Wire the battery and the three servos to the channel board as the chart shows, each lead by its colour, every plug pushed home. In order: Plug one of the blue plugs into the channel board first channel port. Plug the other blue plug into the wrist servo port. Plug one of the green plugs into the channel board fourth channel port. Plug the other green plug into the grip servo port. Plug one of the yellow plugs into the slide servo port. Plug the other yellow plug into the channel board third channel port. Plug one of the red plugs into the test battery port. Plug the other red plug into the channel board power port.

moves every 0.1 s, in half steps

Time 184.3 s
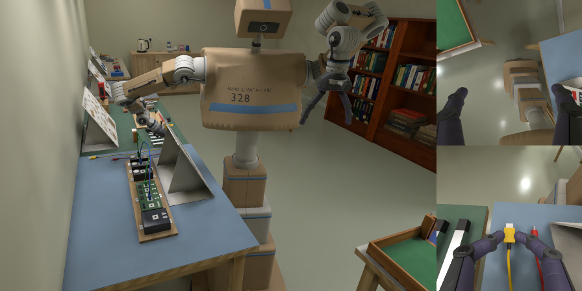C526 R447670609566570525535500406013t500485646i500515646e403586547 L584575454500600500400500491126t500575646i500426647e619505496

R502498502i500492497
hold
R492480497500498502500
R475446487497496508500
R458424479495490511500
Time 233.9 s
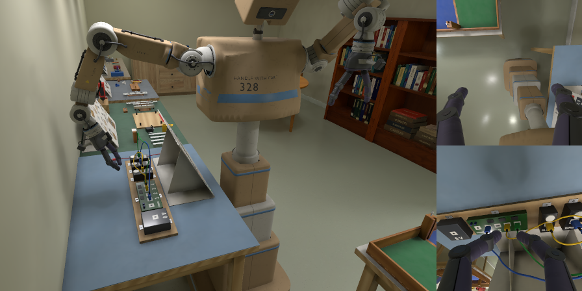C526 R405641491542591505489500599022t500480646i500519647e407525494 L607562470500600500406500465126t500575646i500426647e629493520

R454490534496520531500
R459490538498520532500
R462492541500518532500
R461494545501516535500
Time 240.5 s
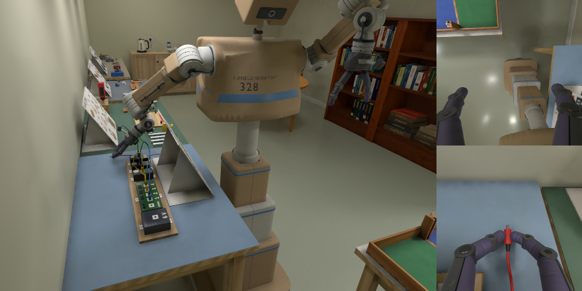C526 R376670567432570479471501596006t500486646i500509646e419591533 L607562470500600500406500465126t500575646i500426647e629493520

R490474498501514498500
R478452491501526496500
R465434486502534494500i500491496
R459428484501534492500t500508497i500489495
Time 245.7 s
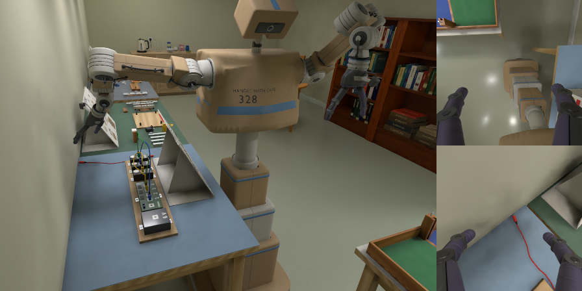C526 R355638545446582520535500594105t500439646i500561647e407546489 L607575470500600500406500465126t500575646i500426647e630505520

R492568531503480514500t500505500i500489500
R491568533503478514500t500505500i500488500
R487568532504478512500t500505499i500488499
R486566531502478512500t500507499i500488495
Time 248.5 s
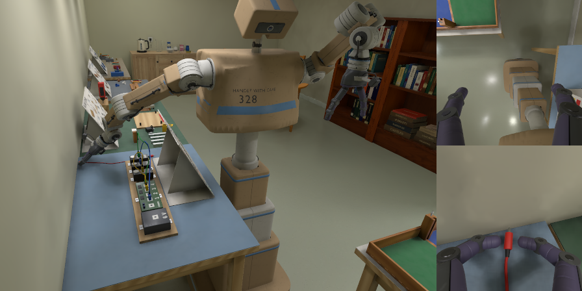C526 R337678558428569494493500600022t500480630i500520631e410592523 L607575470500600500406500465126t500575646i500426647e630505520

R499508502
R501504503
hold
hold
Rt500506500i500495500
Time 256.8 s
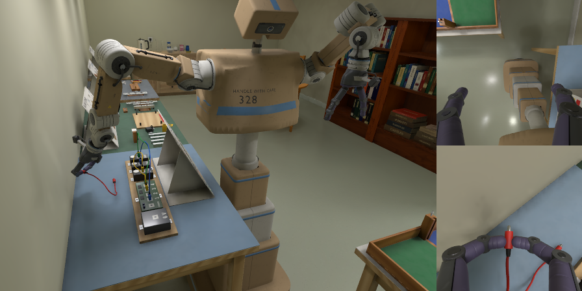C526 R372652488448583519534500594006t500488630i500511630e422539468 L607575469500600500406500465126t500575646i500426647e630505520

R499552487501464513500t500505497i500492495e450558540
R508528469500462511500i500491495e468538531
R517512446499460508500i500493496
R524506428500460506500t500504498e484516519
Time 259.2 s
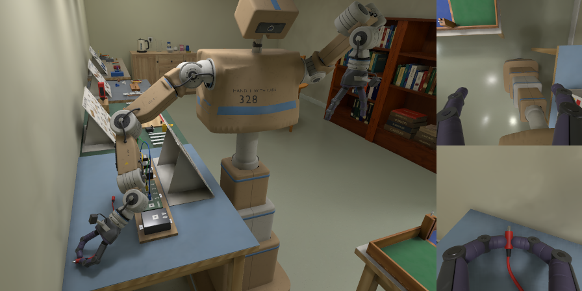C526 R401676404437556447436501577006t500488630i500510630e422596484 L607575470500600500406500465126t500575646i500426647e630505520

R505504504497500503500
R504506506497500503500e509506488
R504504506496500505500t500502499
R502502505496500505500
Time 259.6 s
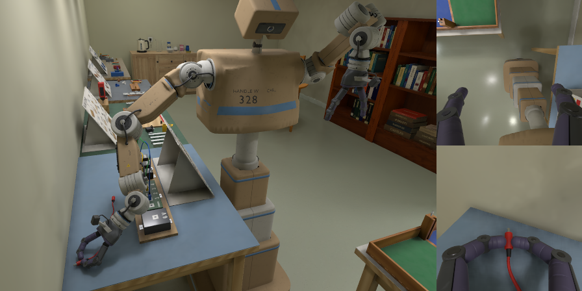C526 R401677405436554446436500577006t500488630i500510631e423597483 L607575470500600500406500465126t500575646i500426647e630505520

R504504506497500503500
R503504503
R504506501i500498499
hold
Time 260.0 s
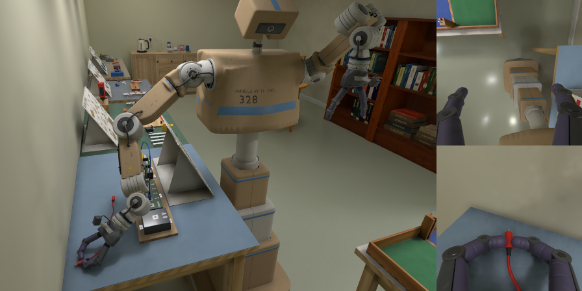C526 R401678405435552445436501577006t500488630i500511630e424598482 L607575470500600500406500465126t500575646i500426647e629505520

hold
hold
R503498503t500501500i500498500
Rt500500501i500499500
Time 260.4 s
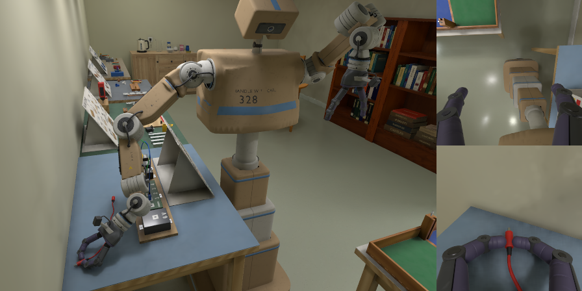C526 R402678405435552445436501577007t500488630i500511631e424598482 L607575470500600500406500465126t500575646i500426647e629505520

R502498501t500498500i500502500
R500498500t500496500i500504500
R498498499
R497498501
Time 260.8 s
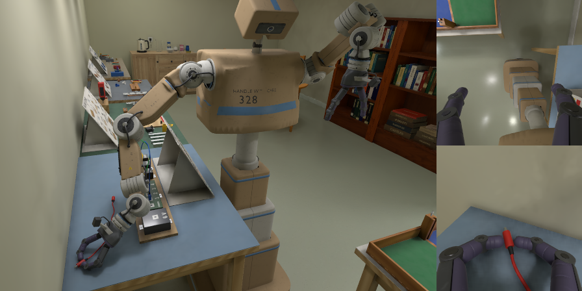C526 R401678404435552445436501577014t500484630i500515631e424599482 L607575469500600500406500465126t500575646i500426647e629505520

R501498503
R503498503i500501500
hold
R501498503
hold
Ri500501500
Rt500505500i500495500
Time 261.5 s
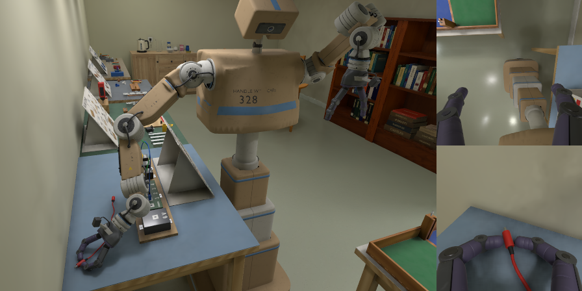C526 R401678404435552445436501577015t500484630i500516631e425599482 L607575470500600500406500465126t500575646i500426647e630505520

hold
hold
Rt500500499i500498498
Rt500503497i500493495
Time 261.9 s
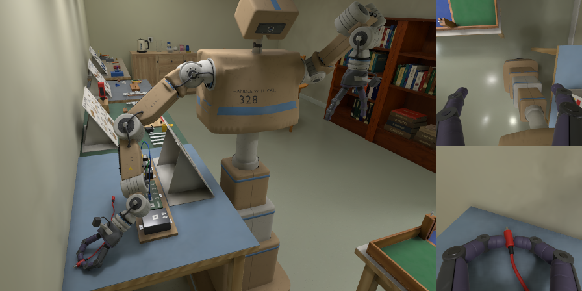C526 R401678404435552445436501577010t500487630i500513631e425599482 L607575470500600500406500465126t500575646i500426647e629505520

Rt500506496i500489493
Rt500507496i500488494
Rt500508496
hold
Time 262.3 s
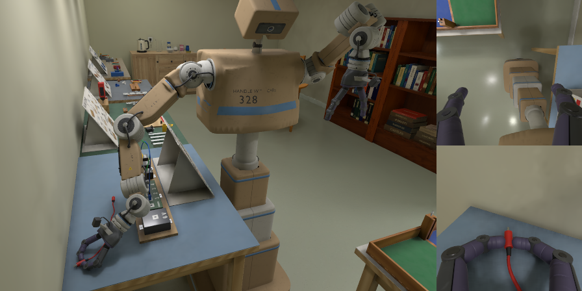C526 R401678404435552445436501577007t500487629i500511629e425599482 L607575470500600500406500465126t500575646i500426647e630505520

Ri500490496
R500492504t500507496i500491496
R500484504501500498500t500506497i500492497
R504464506509502488500t500505497i500494498
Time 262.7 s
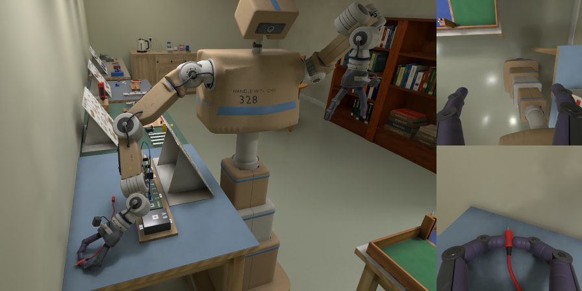C526 R401678404435553445436501576007t500487630i500511629e424598483 L607575469500600500406500465126t500575646i500426647e630505520

R510442506520504478500t500503498i500497499
R520432514524504471500i500498499
R528436522525504469500i500497499
R535442536527504470500t500504498i500496498
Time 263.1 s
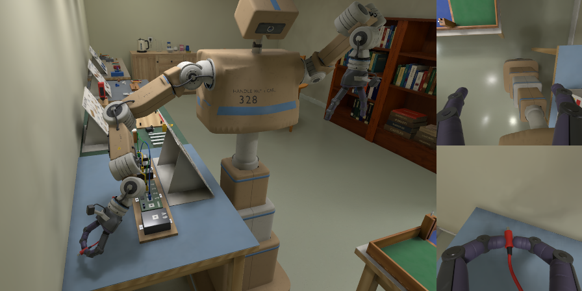C526 R406667407446571455437501578008t500487629i500512630e416589486 L607575470500600500406500465126t500575646i500426647e630505520

R538448545527504470500t500504498i500494498
R542454551528506468500i500494497e504494484
R548456553527506465500t500504497i500493496e504478474
R550462552526506467500i500493497e496454466
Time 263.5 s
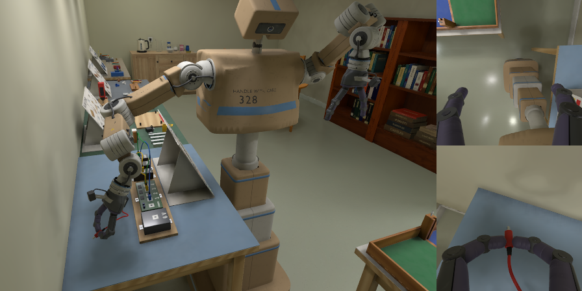C526 R415659417463588469439502579007t500488629i500511630e415586485 L607575470500600500406500465126t500575646i500426647e630505520

R549470554528508468500t500505497e492434467
R545478555528510468500i500493497e493436474
R542486551526512467500e496452483
R540496546524514467500
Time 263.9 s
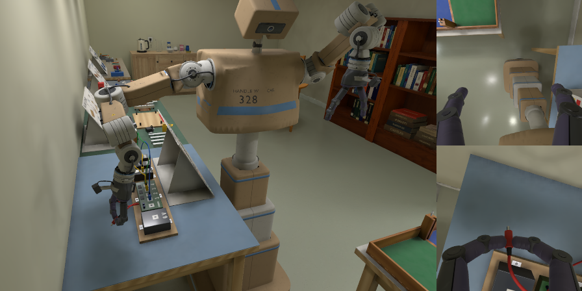C526 R425655427481597487444501583006t500488629i500511630e413573480 L607575469500600500406500465126t500575646i500426647e630505520

R538500541521518468500e498482493
R535502536519520469500
R534500533517522468500e497480497
R536500534517524468500
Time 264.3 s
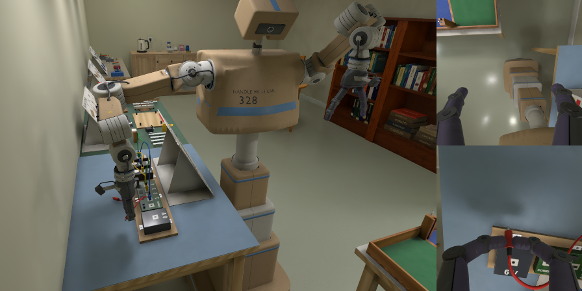C526 R433656434502600501455500589006t500488629i500511630e412570480 L607575470500600500406500465126t500575646i500426647e629505520

R538500534514524469500
R541504538513522467500t500504498i500494497
R541506538511520466500i500493497
R547510540511520466500t500505498
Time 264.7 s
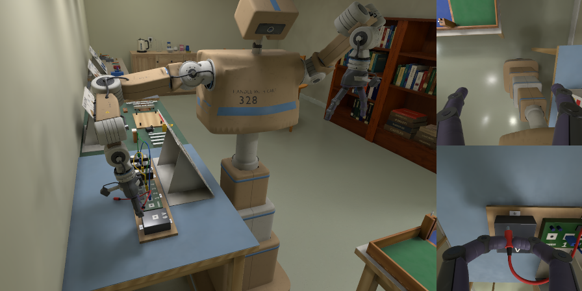C526 R441657441525597508470500595006t500488629i500511630e410566482 L607575470500600500406500465126t500575646i500426647e629505520

R549516539513518467500
R543516532513512473500
R536514523511508478500
R521508513506504490500t500504498
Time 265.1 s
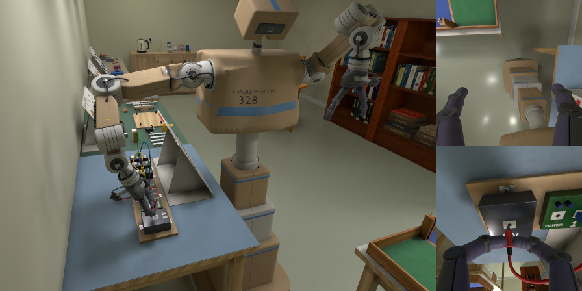C526 R450661447544589513479496598006t500489629i500511631e409567483 L607575470500600500406500465126t500575646i500426647e629505520

Rt500502499i500496499
Ri500497499
hold
R500496504i500496498
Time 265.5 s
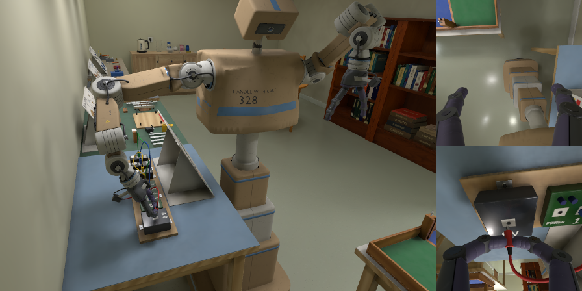C526 R451662447545588514479495598006t500489630i500512631e410568483 L607575470500600500406500465126t500575646i500426647e629505520

hold
hold
hold
R495500502508502490500
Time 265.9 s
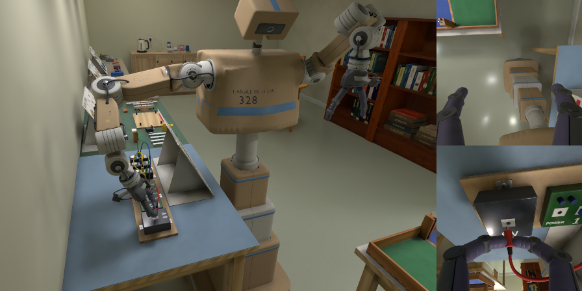C526 R451662448545588514479495598006t500489630i500512631e410568483 L607575470500600500406500465126t500575646i500426647e629505520

R491502501517502479500
R493504501519502475500
R499502504514502482500i500495497
R502500505508502490500t500502499i500496498
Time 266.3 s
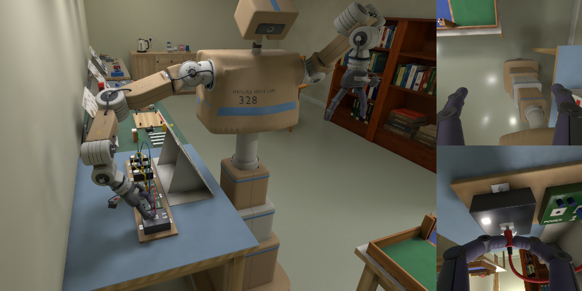C526 R450663447557579522480488597006t500489630i500512631e415577479 L607575469500600500406500465126t500575646i500426647e629505520

R503496503503500497500
hold
R502496505
hold
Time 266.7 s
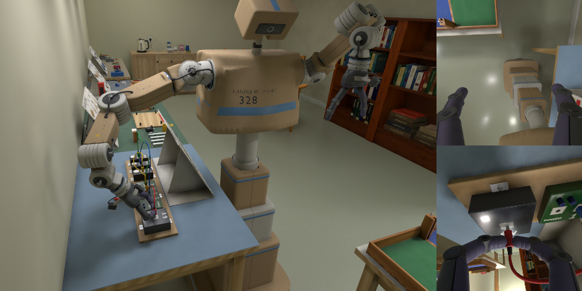C526 R450663447559578523479486597006t500488630i500511631e416578477 L607575470500600500406500465126t500575646i500426647e629505520

hold
hold
hold
R502496505
hold
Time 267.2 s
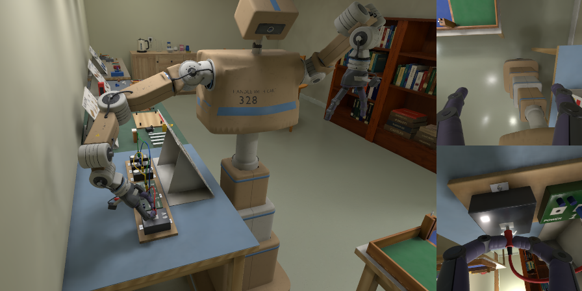C526 R450663447558578523479486597006t500488630i500511631e416578477 L607575470500600500406500465126t500575646i500426647e629505520

hold
R502496505
Re502494494
R503496503
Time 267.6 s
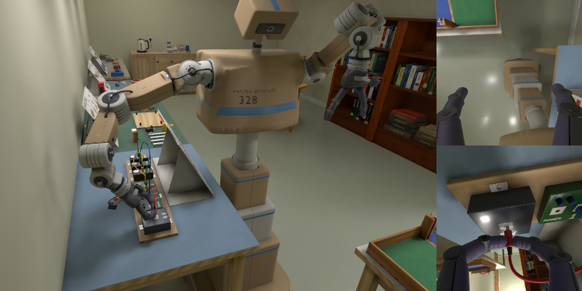C526 R450662448558578523479486597006t500488630i500511631e416578477 L607575469500600500406500465126t500575646i500426647e629505520

R504496501
R503502503
R500504504
hold
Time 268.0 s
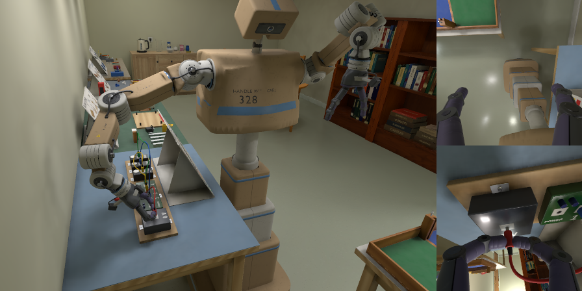C526 R450663447559578523479486597007t500488630i500511631e416578477 L607575469500600500406500465126t500575646i500426647e630505520

hold
Ri500495497
Rt500503499i500494497
Rt500504498i500492495
